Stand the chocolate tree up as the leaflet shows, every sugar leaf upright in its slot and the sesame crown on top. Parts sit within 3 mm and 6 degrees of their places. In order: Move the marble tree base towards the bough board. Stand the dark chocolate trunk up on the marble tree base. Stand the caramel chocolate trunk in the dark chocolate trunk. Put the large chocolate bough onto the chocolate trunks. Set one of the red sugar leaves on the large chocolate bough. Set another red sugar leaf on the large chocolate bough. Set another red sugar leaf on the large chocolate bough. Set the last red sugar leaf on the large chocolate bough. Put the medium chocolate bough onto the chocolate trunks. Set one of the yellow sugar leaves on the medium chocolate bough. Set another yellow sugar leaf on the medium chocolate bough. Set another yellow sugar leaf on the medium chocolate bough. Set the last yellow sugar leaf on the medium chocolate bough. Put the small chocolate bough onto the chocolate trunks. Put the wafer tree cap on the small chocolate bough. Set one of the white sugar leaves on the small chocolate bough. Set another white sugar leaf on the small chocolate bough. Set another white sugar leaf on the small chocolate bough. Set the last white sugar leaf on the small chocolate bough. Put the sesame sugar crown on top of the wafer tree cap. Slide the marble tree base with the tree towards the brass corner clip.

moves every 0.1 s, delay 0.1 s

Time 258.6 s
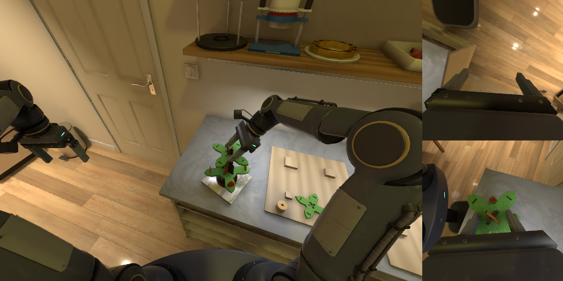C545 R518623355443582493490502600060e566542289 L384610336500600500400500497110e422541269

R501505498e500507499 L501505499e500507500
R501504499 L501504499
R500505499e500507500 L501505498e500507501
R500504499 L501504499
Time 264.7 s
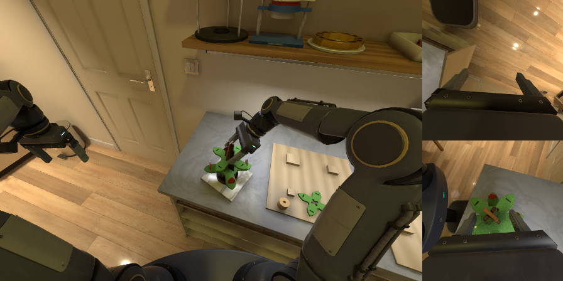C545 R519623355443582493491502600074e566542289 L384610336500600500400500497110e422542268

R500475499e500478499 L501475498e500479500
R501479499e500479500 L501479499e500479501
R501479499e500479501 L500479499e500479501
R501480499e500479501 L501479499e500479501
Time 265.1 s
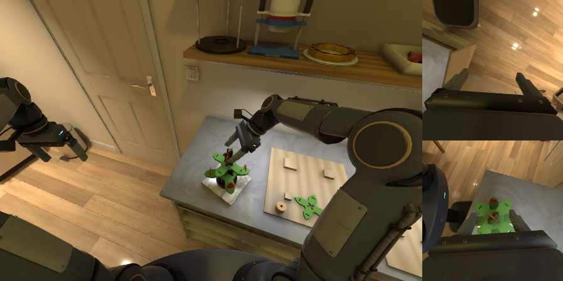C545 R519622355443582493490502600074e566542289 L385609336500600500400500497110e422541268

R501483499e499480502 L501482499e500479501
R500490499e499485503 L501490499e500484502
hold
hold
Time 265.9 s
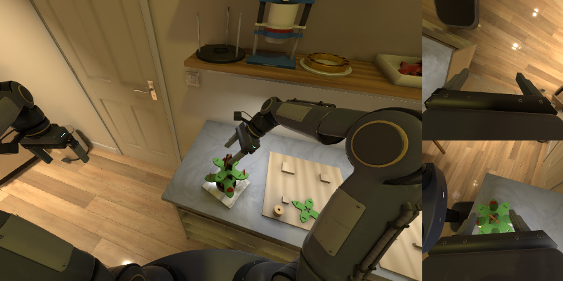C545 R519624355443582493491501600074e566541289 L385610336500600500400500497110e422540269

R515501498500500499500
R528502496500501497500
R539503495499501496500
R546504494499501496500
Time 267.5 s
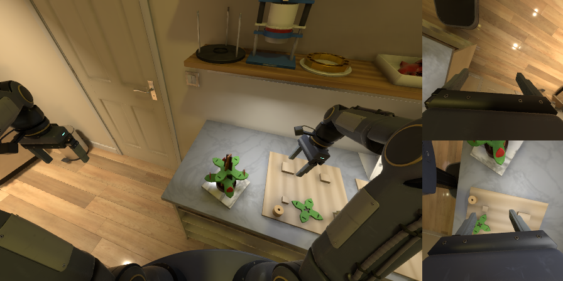C545 R588635347477597494504507600074e577542285 L384610336500600500400500497110e422540269

R548510493499503490497
R548510493499504489500
R547510492499504489500
R547509493499503489497
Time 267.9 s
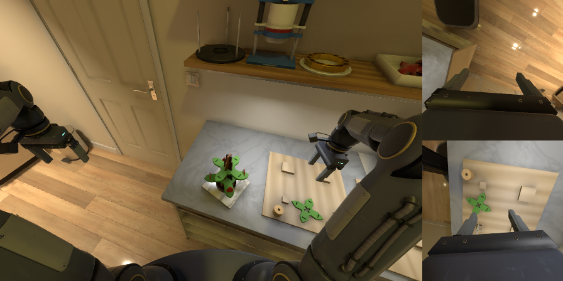C545 R609639345492599493510508599071e578544289 L384610336500600500400500497110e422540269

R546509492499503489500
R548509493499503489497
R548508493499503489500
R547508493499503489497
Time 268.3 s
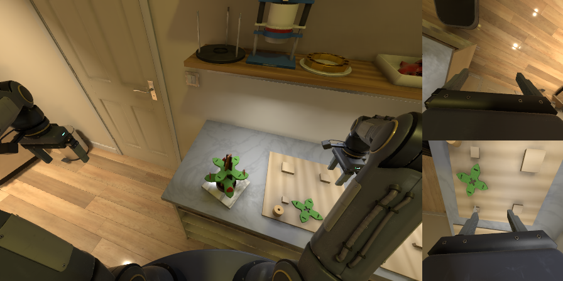C545 R627643342505600491515508599065e580547293 L384610336500600500400500497110e422540269

R547509493499503489500
R546509493499503490497
R546508492499503489500
R546507491499503489497
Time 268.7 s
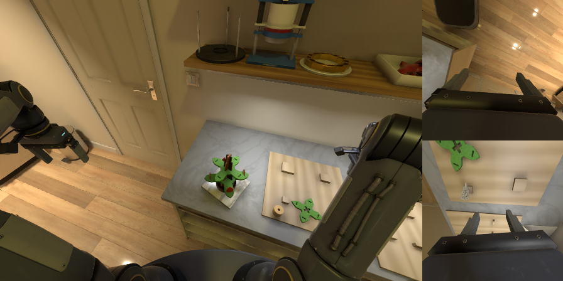C545 R649647339521597489521507597059e584553301 L384610336500600500400500497110e422540269

R545507492499503489500
R546507493499503489497
R546508493499503489500
R546508493499504489497
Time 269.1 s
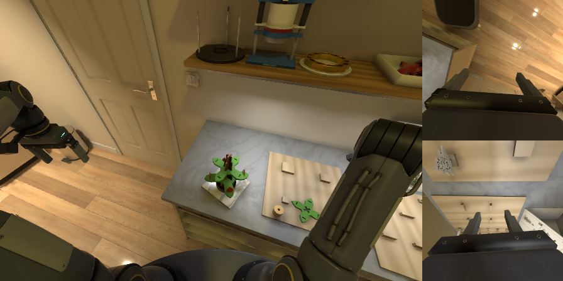C545 R669651337536592485527505596053e589561307 L384610336500600500400500497110e422540269

R545508494500503490500
R546507493500503489497
R547507491499503489500
R538505493499502491497
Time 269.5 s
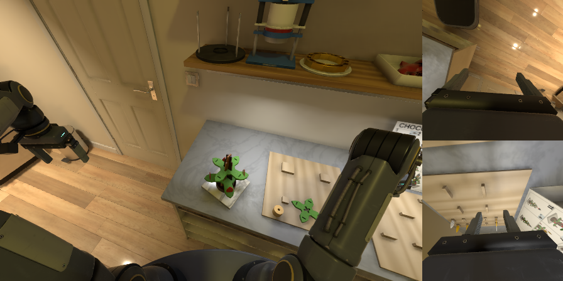C545 R689654334548586482532502595047e596572312 L384610336500600500400500497110e422540268

R526504495500502493500
R513501497500501496497
hold
R500499499500500500497
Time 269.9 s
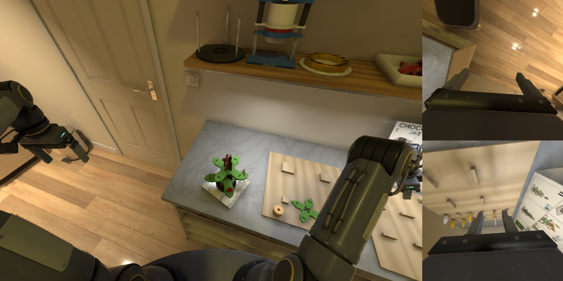C545 R696656333553582481534500594041e599577313 L384610336500600500400500497110e422540268

hold
R500499499500500500497
hold
R499499499500500500497
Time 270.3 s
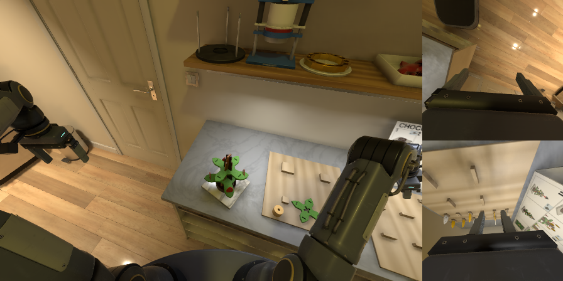C545 R696656333553582481534500594035e599577313 L384610336500600500400500497110e422540268

B499497500
R499499499500500500497 B496487500
B490473499
R504502498500500500497 B485460499
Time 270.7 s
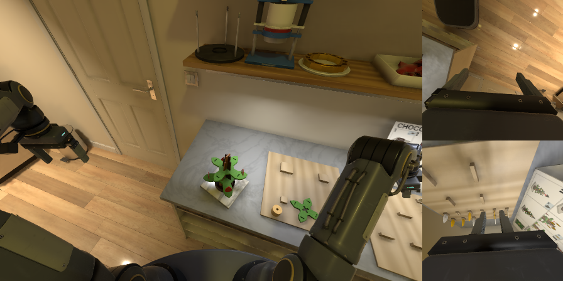C545 R697655332553582480534500594029e600577313 L385611336500600500400500497110e422540268

B482451499
R502501499501500500497 B482447499
B482448499
B483453499
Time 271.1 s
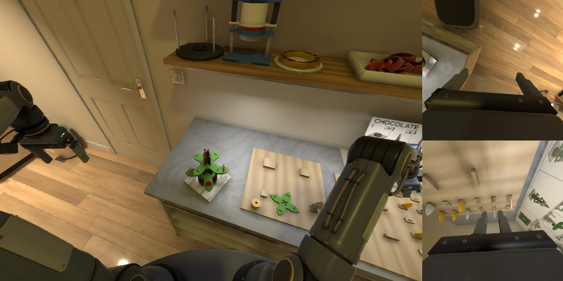C545 R696656333553582481534500594023e599577313 L384610336500600500400500497110e421540268

B487464499
R497497499 B492478499
hold
R496496500500500500503
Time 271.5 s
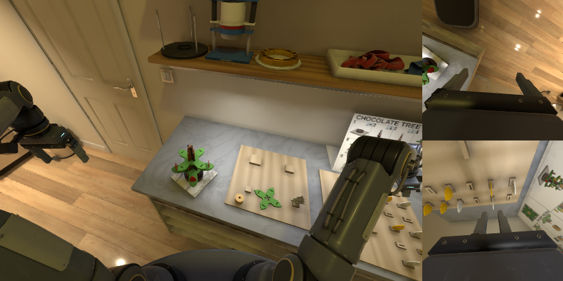C545 R695656333553583481534500594023e598577314 L383610337499600500400499497110e420541269

hold
R501500498500500500500
R502501498500500500497
hold
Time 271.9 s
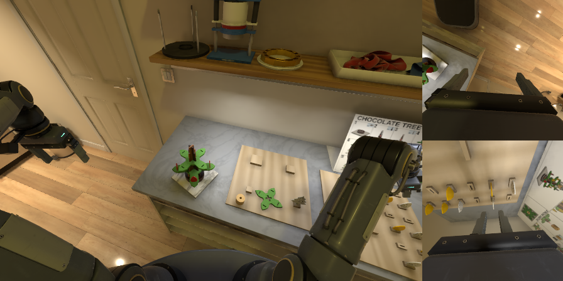C545 R696656333553583481534500594026e599577313 L384610336500600500400500497110e422540269

R499499499
hold
hold
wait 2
R499508500
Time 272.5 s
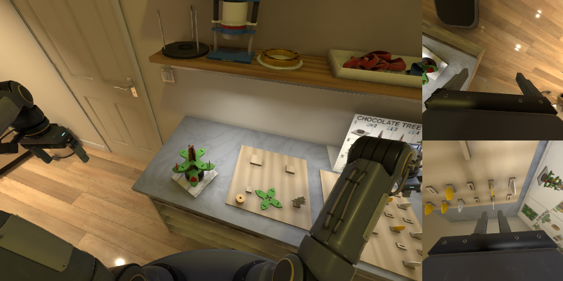C545 R696656333553582481534500594023e599577313 L384610336500600500400500497110e422540268

R499517500
R499522500
R499520500
R499513500
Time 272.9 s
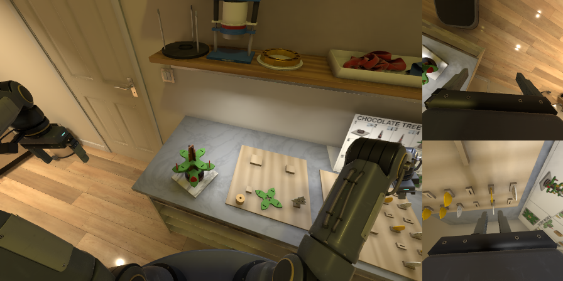C545 R696663333553582481534500594023e600581315 L384610336500600500400500497110e422540268

hold
hold
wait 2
R499499500
R498499500
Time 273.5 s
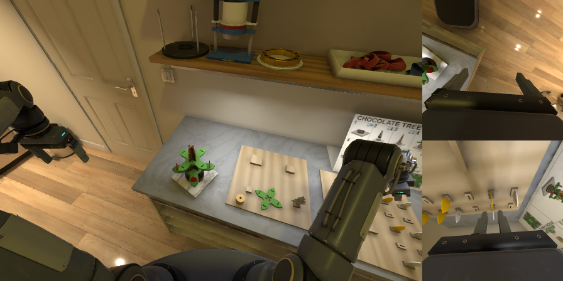C545 R696665333553583481534500594023e600582316 L384610336500600500400500497110e422540268

hold
hold
hold
R500500499499500499500
R500503499
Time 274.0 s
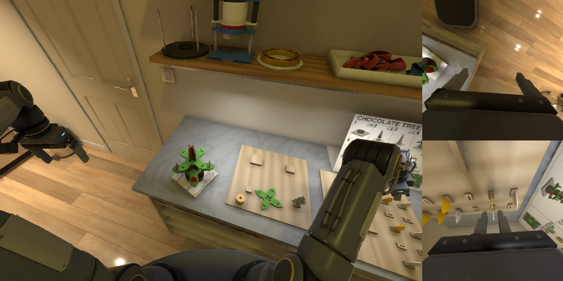C545 R696665333554582481534500594023e600582316 L384610336500600500400500497110e422540269

R499505499500499500500
R500505498
R500504498500500500500
R500504499
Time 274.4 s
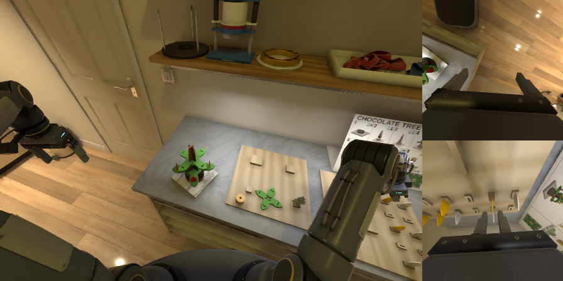C545 R696668333554582481533501594023e600583317 L384610336500600500400500497110e422540269

R500504499
R500505499
R500505499
R500505499
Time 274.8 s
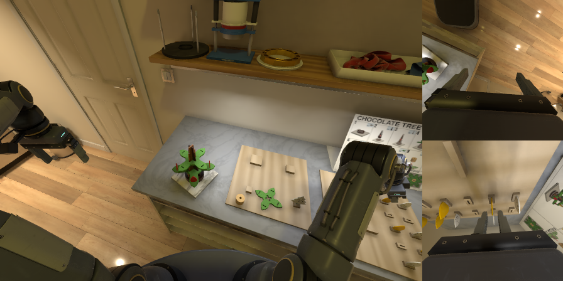C545 R696670333554582480533501594023e601585317 L384610336500600500400500497110e422540268

R500505499
R499505499
R499505499
R500505499
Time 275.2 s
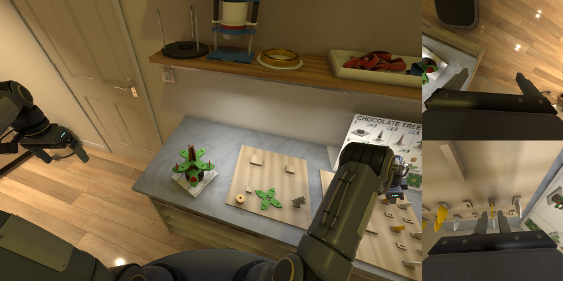C545 R696672333554582480533501594023e601586318 L384610336500600500400500497110e422540268

R500505499
hold
hold
hold
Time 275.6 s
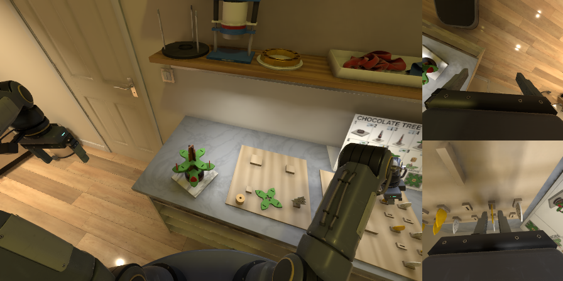C545 R696674333554582480533501594023e602587318 L384610336500600500400500497110e422540268

R500499499500500500497
R500499499500500500508
hold
R499499499
R499499499500500499497
hold
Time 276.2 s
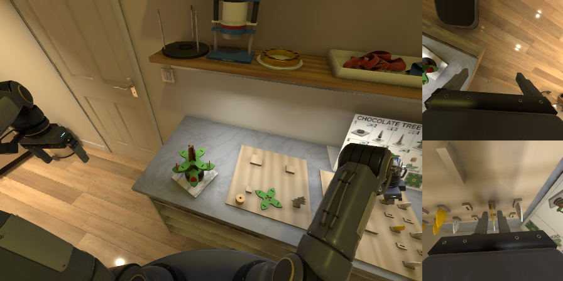C545 R696674333554582480533501594021e601587318 L384610336500600500400500497110e422540268

R499500499500500500500
R500499498500500500508
hold
R500499499500500500497
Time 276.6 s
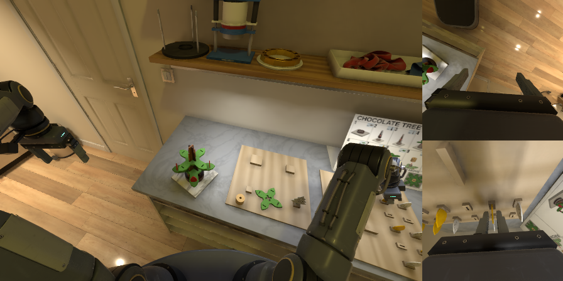C545 R696674333554582480533501594017e601587318 L384610336500600500400500497110e422540268

hold
hold
hold
R499499499
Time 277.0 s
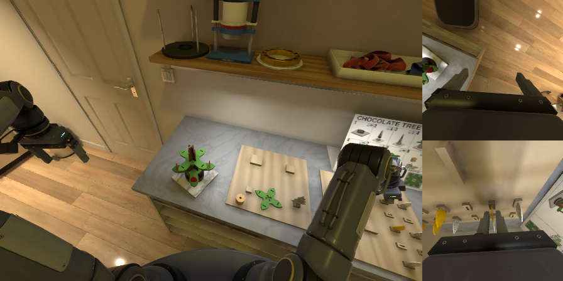C545 R696674333554582480533501594014e601588318 L384610336500600500400500497110e422540268

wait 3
R500499499500500500497
R500499499500500500496
R499499499500500500508
R499499499500500500497
hold
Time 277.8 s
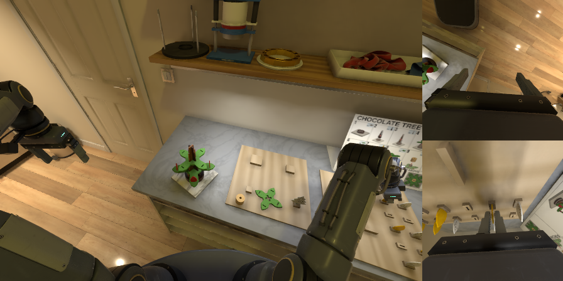C545 R696674333554582480533501594010e601587318 L384610336500600500400500497110e422540268

hold
R500499499500500500508
R500499499501500500497
hold
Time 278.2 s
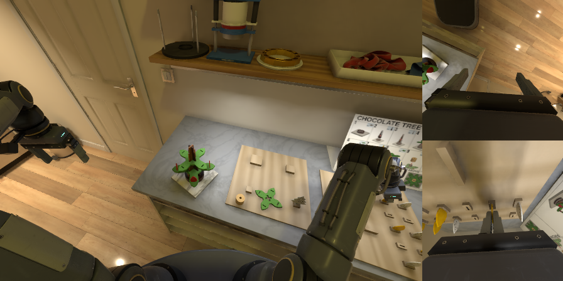C545 R696674333554582480533501594003e601587318 L384610336500600500400500497110e422540268

R499499499500500500500
hold
hold
hold
hold
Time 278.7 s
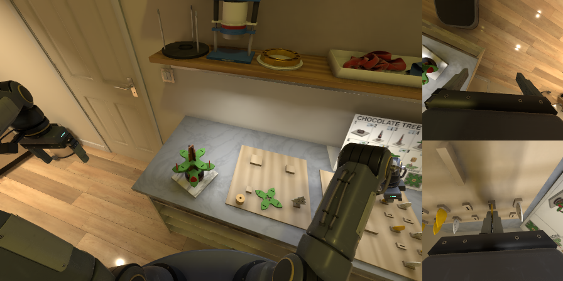C545 R696674333554582480533501594002e601587318 L384610336500600500400500497110e422540268

R500499499
R500497499
R500495499
R500493499
R499493499
R499493499
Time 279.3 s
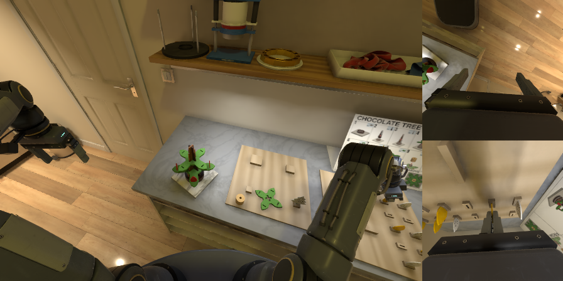C545 R696672333554582480533501594002e601586318 L384610336500600500400500497110e422540268

R499493499
R500493499
R500493499
R500493500
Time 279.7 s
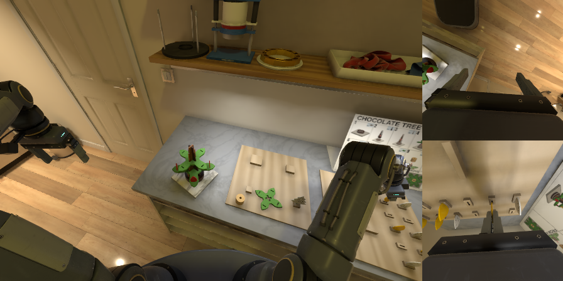C545 R696670333554582480533501594002e601585317 L384610336500600500400500497110e422540268

R499494499
R499495499
hold
hold
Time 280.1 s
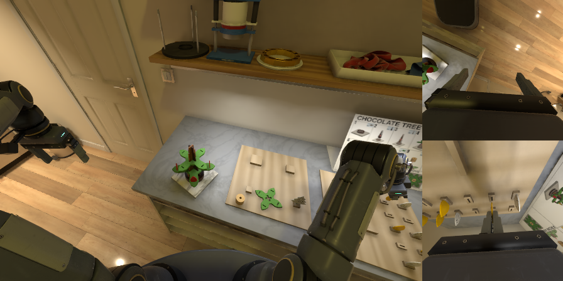C545 R696668333554582480533501594002e600584317 L384610336500600500400500497110e422540268

hold
R492495501500498500500
R484490503500497500500
R474482505500495500500
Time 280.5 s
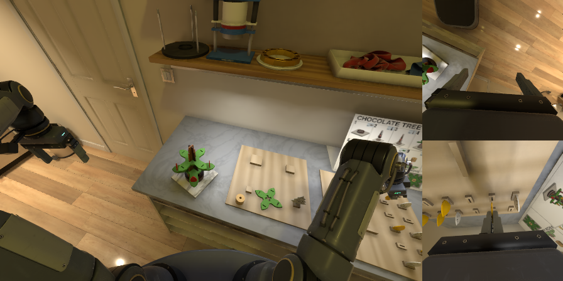C545 R693666334554582482531501595002e598580317 L384610336500600500400500497110e422540268

R467478506500494500500
R463476507500493500500
R461477507500493500500
R459480507500493500500
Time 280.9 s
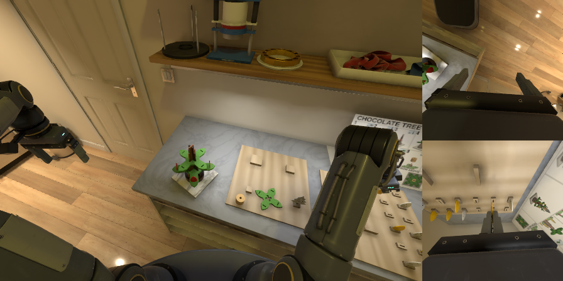C545 R678657337556582487521501598002e586567315 L384610336500600500400500497110e422540268

R458484506500493500500
R458487506500493500500
R457488507500493500500
R456488507500493501500
